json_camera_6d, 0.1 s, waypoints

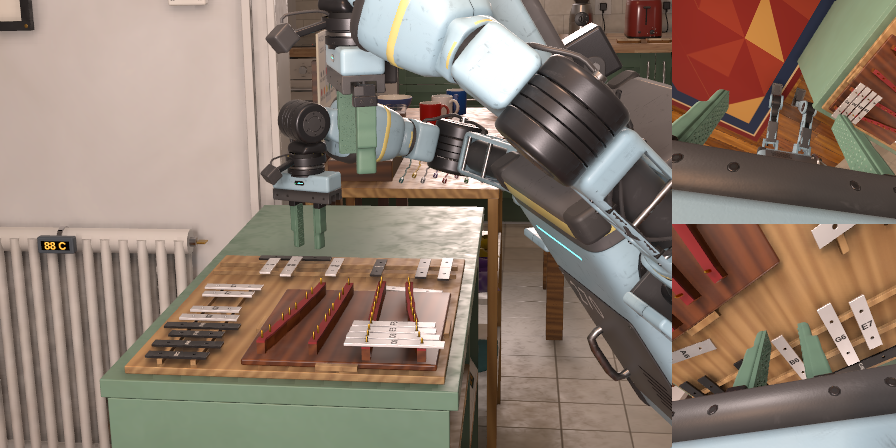R -46 28 1943, 4 97 25, -87 -9 48, 30. L 23 -81 1259, 3 97 25, -15 -24 96, 110. Base. Camera 600, -3 -97 -25
{"right": {"position": [-0.046, 0.028, 1.943], "rotation": [-0.486, 0.235, -0.842, -0.873, -0.090, 0.479], "gripper": 0.030}, "left": {"position": [0.023, -0.081, 1.259], "rotation": [-0.988, 0.066, -0.142, -0.154, -0.243, 0.958], "gripper": 0.110}, "base": [0.000, 0.000, 0.000]}

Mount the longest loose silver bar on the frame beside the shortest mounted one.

{"right": {"position": [-0.080, 0.042, 2.030], "rotation": [-0.177, 0.253, -0.951, -0.983, -0.008, 0.181], "gripper": 0.030}, "left": {"position": [0.023, -0.080, 1.259], "rotation": [-0.988, 0.065, -0.143, -0.154, -0.240, 0.958], "gripper": 0.110}, "base": [0.000, 0.000, 0.000]}
